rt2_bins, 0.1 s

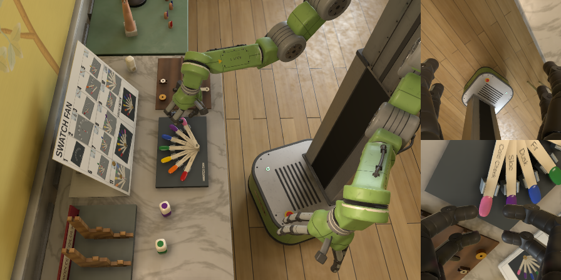R 551 -159 861, 21 -4 -98, 90 38 18, 26, tips 18 -21 130, 18 21 130, -18 21 131, -18 -21 131. L 386 397 1015, 16 -2 -99, 61 -79 12, 126, tips 18 74 147, 18 -74 147, -18 -74 147, -18 74 147. Base. Camera 704 535 1898, -18 -48 -86, -95 32 2

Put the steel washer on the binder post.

0 130 115 128 121 124 141 203 128 128 128 128 128 128 128 128 128 128 128 128 128 128 128 128 128 128 0 128 128 128 128 128 128 128 128 128 128 128 128 128 128 128
